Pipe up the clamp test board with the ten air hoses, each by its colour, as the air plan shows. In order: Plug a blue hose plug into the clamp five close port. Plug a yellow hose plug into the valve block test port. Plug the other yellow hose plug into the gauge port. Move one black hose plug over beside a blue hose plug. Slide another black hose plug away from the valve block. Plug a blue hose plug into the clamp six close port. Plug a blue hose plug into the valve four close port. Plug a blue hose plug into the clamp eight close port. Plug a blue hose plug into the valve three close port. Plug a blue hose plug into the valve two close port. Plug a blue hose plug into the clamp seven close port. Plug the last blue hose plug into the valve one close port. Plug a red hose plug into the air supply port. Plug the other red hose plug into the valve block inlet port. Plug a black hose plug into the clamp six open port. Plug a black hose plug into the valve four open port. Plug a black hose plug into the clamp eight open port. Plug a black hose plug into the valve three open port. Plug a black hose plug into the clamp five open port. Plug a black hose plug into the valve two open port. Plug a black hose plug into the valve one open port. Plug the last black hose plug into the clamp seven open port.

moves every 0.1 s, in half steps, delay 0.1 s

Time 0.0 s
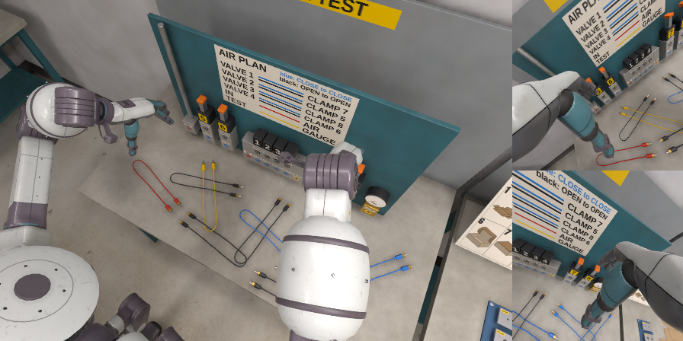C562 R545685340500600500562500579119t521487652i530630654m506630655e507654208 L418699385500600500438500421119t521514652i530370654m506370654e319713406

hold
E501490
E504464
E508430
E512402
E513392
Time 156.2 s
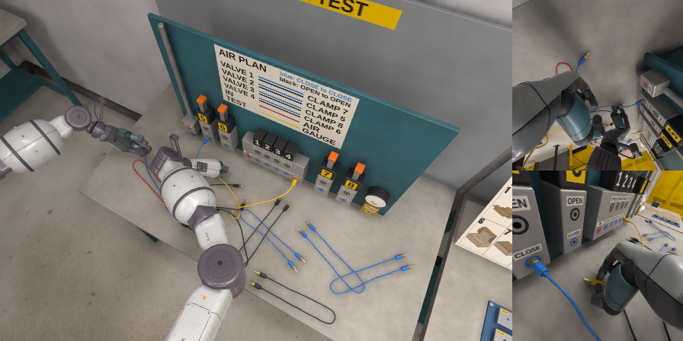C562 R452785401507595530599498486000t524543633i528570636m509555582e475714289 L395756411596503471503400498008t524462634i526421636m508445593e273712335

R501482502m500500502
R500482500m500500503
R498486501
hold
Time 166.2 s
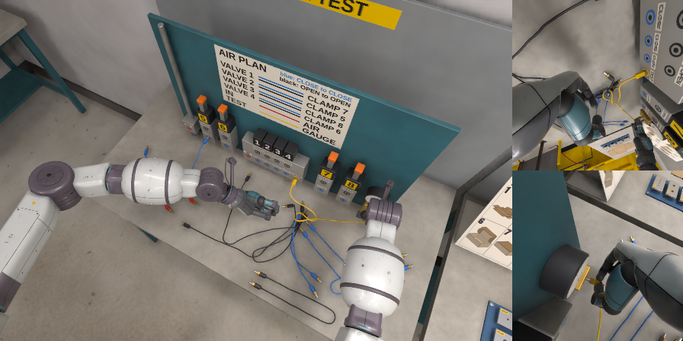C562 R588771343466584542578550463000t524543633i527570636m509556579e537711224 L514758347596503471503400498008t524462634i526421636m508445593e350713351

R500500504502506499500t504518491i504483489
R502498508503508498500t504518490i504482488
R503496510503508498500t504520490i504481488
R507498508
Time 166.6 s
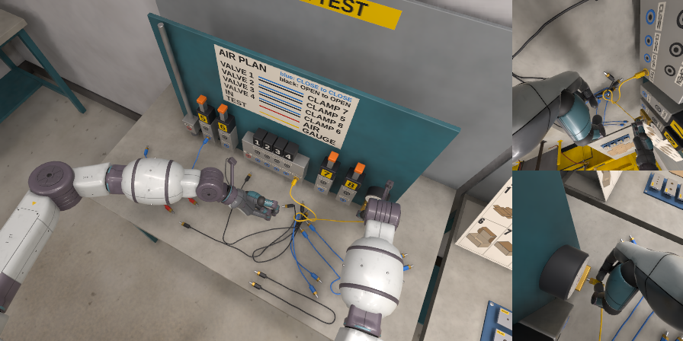C562 R588771344469584545577550461000t524544633i527570636m509556579e537711224 L514758347596503471503400498008t524462634i526421636m508445593e350713351

R509498511
R510498515
R511498517
R513498520t505519489
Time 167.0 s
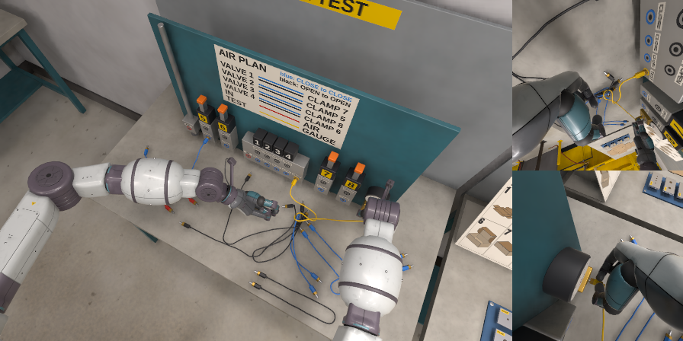C562 R589771344469584545577550460000t521544633i527570637m509556579e536711226 L514758347596503471503400498008t524462634i526421636m508445593e351713351

R513498520
R511498517
R510498513
hold
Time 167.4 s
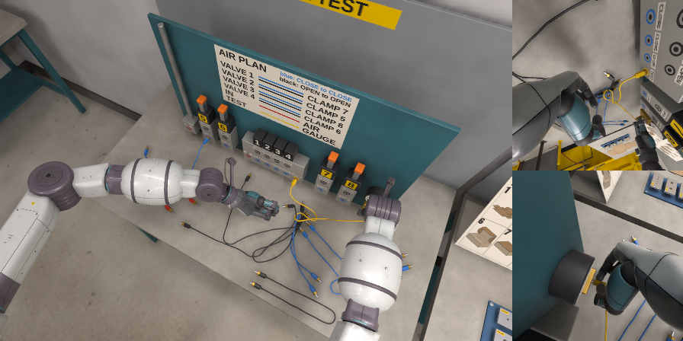C562 R590771346469584545577550460000t519545633i527570637m509556579e535711228 L514758347596503471503400498008t524462634i526421636m508445593e350713351

hold
hold
hold
R504500511
R502500512
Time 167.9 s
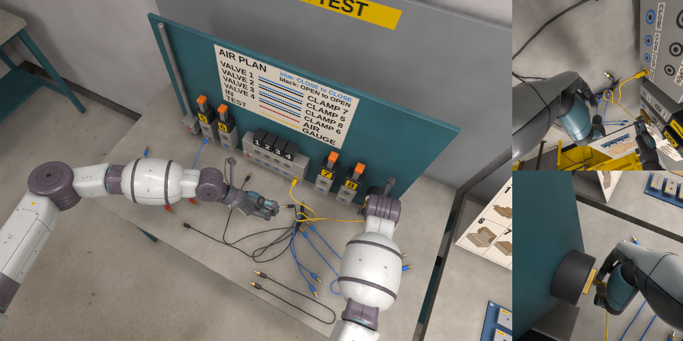C562 R590771346470584546577550460000t519545633i527570637m509556579e535711228 L514758347596503471503400498008t524462634i526421636m508445593e350713351

R502502512
R501502513
hold
hold
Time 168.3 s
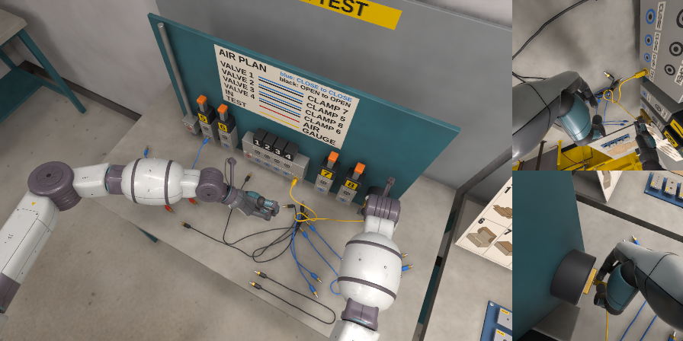C562 R590771347470584546577550460000t519545633i527570637m509556579e535711228 L514758347596503471503400498008t524462634i526421636m508445593e351713351

R501500511
hold
hold
R501500513
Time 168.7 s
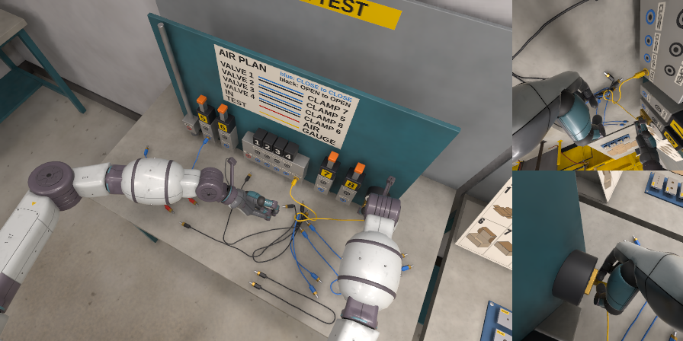C562 R590771347470584546577550459000t519545633i527570637m509556579e535711229 L514758347596503471503400498008t524462634i526421636m508445593e350713351

R502500515
R502498515
hold
hold
R501498511
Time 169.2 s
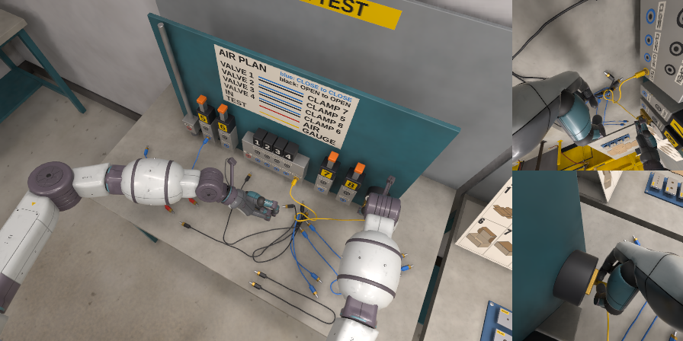C562 R590771347470584546576550459000t519545633i527570637m509556579e534711230 L514758346596503471503400498008t524462634i526421636m508445593e351713351

R499500507
R495500503e503492496
R494500501
R494500501
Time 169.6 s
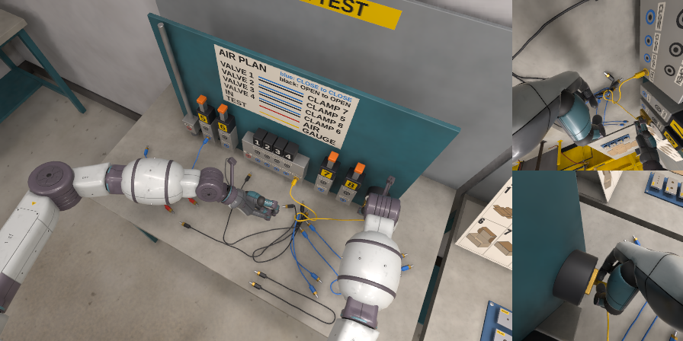C562 R590771347470584546577550459000t520545633i527570637m509556579e535710228 L514758347596503471503400498008t524462634i526421636m508445593e350713350

hold
hold
hold
R497500502t503510495i502488493
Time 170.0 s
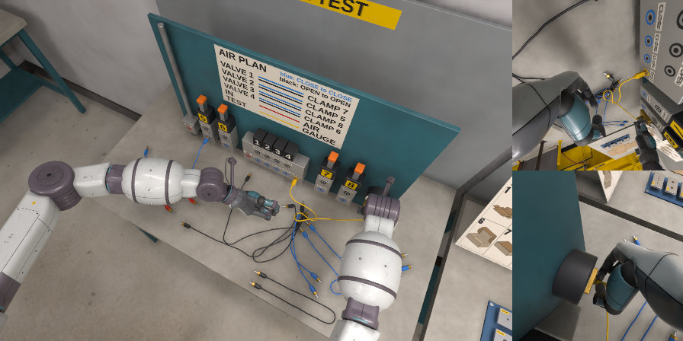C562 R590771347470584546577550460000t521545633i527570637m509556579e535710228 L514758347596503471503400498008t524462634i526421636m508445593e350713350

Rt500501500i500499500
Rt500499500i500501500
hold
Rt500499500i500501500
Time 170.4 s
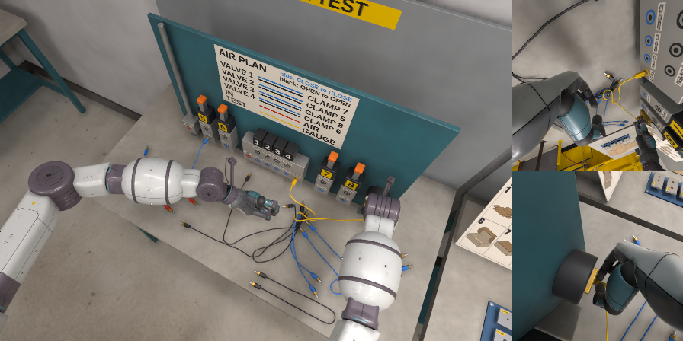C562 R589771347470583546577550460000t521544633i527572637m509556579e535710228 L514758347596503471503400498008t524462634i526421636m508445593e350713350

Rt500498500i500501500
Rt500495500i499504500
Rt502493500i499509498m500499506
Rt502495500i499509498m500500507
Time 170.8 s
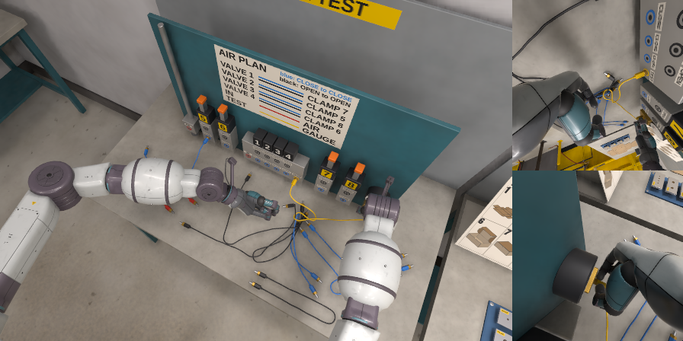C562 R589771347469584546577550460004t521541633i526575637m509556579e535710228 L514758347596503471503400498008t524462634i526421636m508445593e350713350

Rt503498500i500504498m500500507
Ri500499500m500500507
Rm500499506
Rm500499505
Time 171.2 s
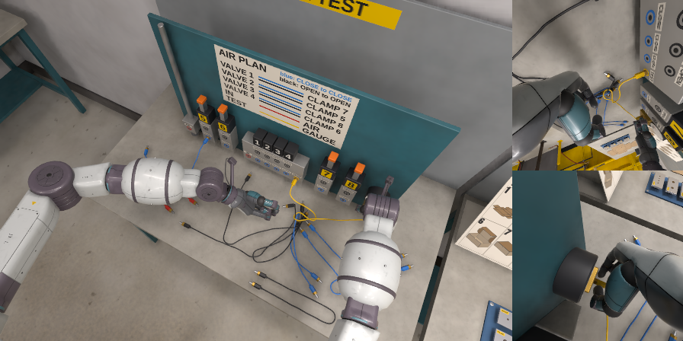C562 R589771347469584546577550460009t524537633i526580635m509555589e535710228 L514758347596503471503400498008t524462634i526421636m508445593e351713350

Rm500500503
hold
hold
R503490494
R506480485
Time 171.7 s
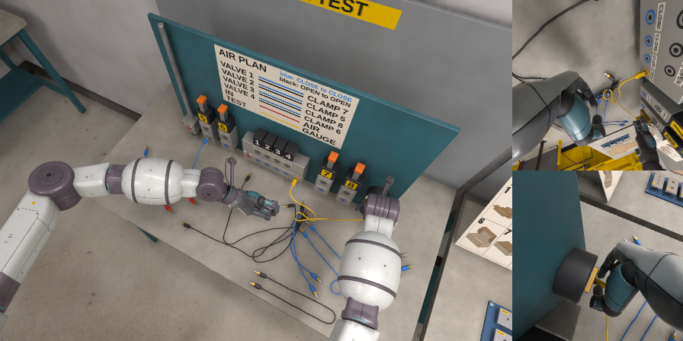C562 R589771347469584546577550460009t524537633i526579636m509555593e535710228 L514758347596503471503400498008t524462634i526421636m508445593e351713350

R505472472
R502470462
R496468456
R493472458
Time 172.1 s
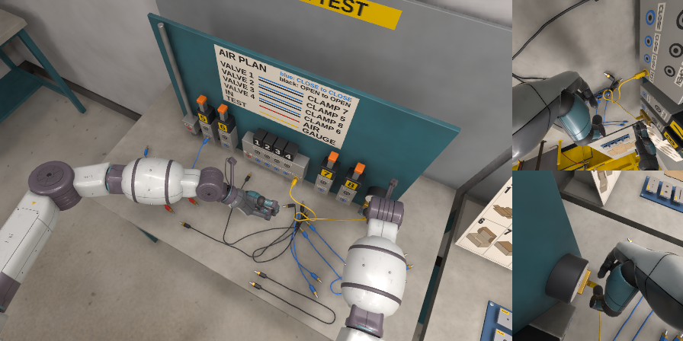C562 R590766341470584546577550460009t524537633i526579636m509555593e539709220 L514758347596503471503400498008t524462634i526421636m508445593e351713350

R494484473
hold
hold
hold
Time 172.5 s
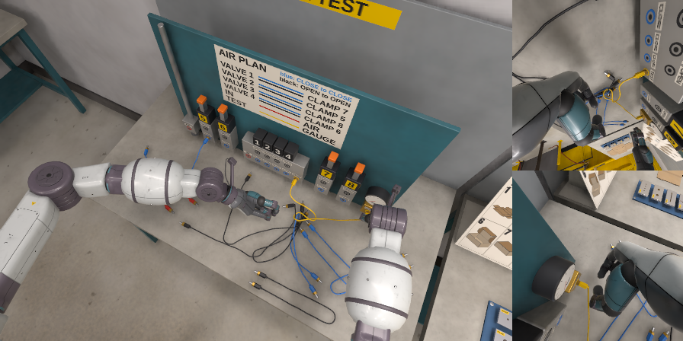C562 R589763336470584546577550460009t524537633i526579636m509555593e540708215 L514758347596503471503400498008t524462634i526421636m508445593e351713350

hold
hold
L487498501503506505500t500501500i500499500
L472498504509512511500
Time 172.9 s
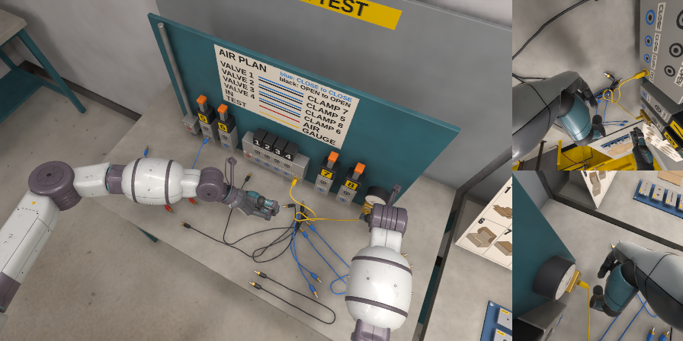C562 R589763337470584546577550460009t524537633i526579636m509555593e540708216 L514758347595504470503400498008t524462634i526421636m508445593e350712351

L460494506513516516500
L454494503515520519500e483460507
L451492502518522520500
L451494502518522520500
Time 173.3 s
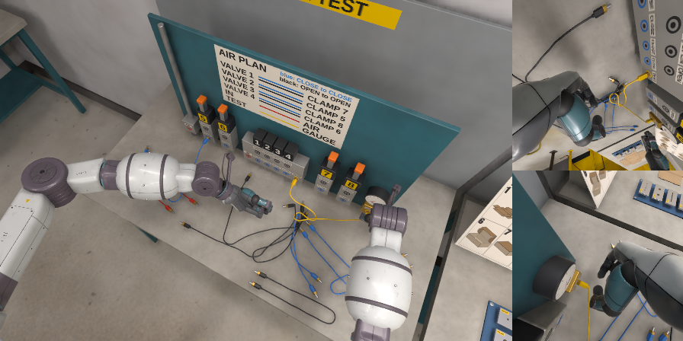C562 R589763337469584546577550460009t524537633i526579636m509555593e540708216 L505758347590517461514402488010t524463634i526421636m508445593e347706352

L452496499516522521500
L450498500516524521500
L451498502516524521500
L453496501518524520500e497458502
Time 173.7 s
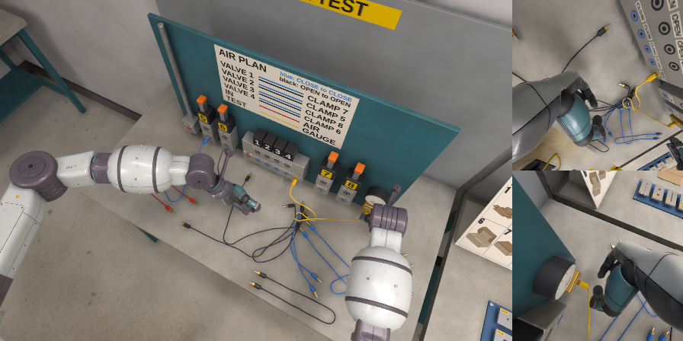C562 R589763337469584546577550460009t524537633i526579636m509555593e540708216 L494758347580534450524406474010t524463634i526421636m508445593e344699353

L454496500518522520500
L454498500519522522500
L454500503517522523500
L455502502516524521500
